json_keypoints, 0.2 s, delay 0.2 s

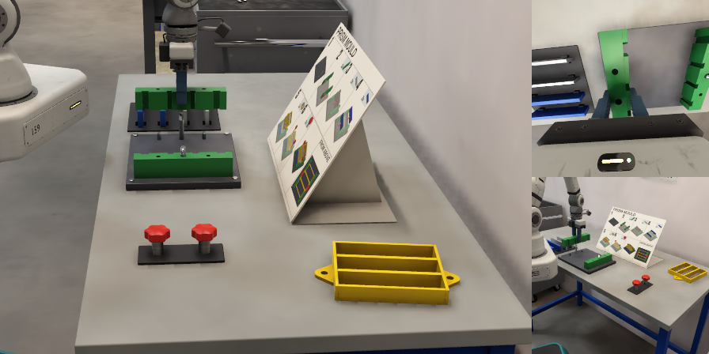R 356 234 115, 0 -1 -100, 39 -92 1, 32. Base. Camera 1029 -1423 693, -26 88 -39, 96 29 2
{"arm": {"points": [356.1, 235.6, 235.2, 345.6, 257.9, 115.0, 365.6, 210.0, 115.5]}, "base": [0.0, 0.0, 0.000]}

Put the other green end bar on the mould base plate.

{"arm": {"points": [355.8, 236.8, 229.6, 351.2, 244.8, 109.5, 359.3, 225.5, 109.7]}, "base": [-0.2, 0.0, 0.001]}
